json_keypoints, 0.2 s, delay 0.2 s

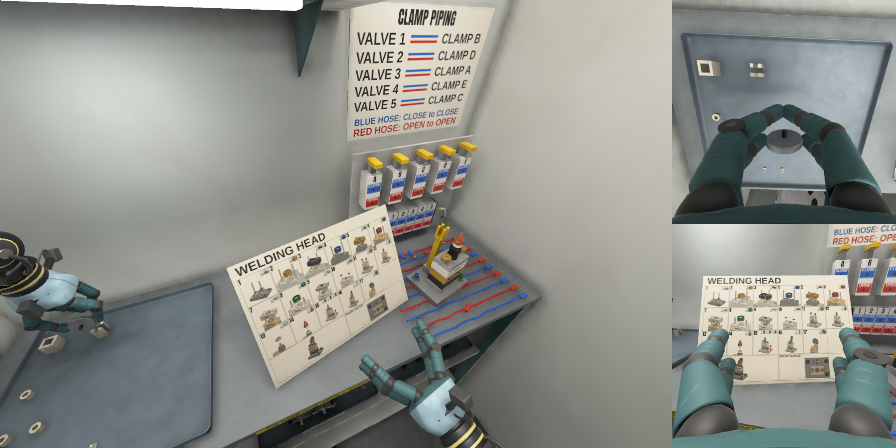R 357 -64 1011, 77 64 7, 64 -77 0, 112, tips 19 -66 131, 19 66 131, -19 66 131, -19 -66 131. L 320 592 1010, 12 8 -99, 54 -84 0, 0, tips 19 5 131, 19 -6 131, -19 -27 131, -19 28 131. Base. Camera 136 16 1474, 77 12 -62, 16 -99 0
{"right": {"points": [265.5, -140.6, 1003.2, 315.0, -13.2, 1011.3, 399.6, -114.2, 1011.3], "thumb": [18.6, -65.9, 131.1], "index": [18.6, 65.8, 131.2], "middle": [-18.6, 65.8, 131.2], "ring": [-18.6, -65.8, 131.2]}, "left": {"points": [304.9, 581.6, 1129.0, 325.3, 583.2, 1010.3, 314.5, 600.0, 1010.3], "thumb": [18.5, 4.6, 130.6], "index": [18.6, -6.5, 131.0], "middle": [-18.6, -26.8, 130.8], "ring": [-18.6, 27.7, 131.0]}, "base": [0.0, 0.0, 0.000]}

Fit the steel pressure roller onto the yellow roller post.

{"right": {"points": [265.4, -140.7, 1003.2, 314.9, -13.3, 1011.4, 399.5, -114.3, 1011.3], "thumb": [18.6, -65.8, 131.2], "index": [18.6, 65.7, 131.2], "middle": [-18.6, 65.7, 131.2], "ring": [-18.6, -65.7, 131.2]}, "left": {"points": [296.1, 529.8, 1164.3, 315.7, 531.3, 1045.5, 304.4, 548.1, 1045.6], "thumb": [18.5, -3.5, 126.5], "index": [18.6, 6.9, 124.3], "middle": [-18.6, -14.7, 127.0], "ring": [-18.6, 14.7, 127.3]}, "base": [0.0, 0.2, 0.000]}
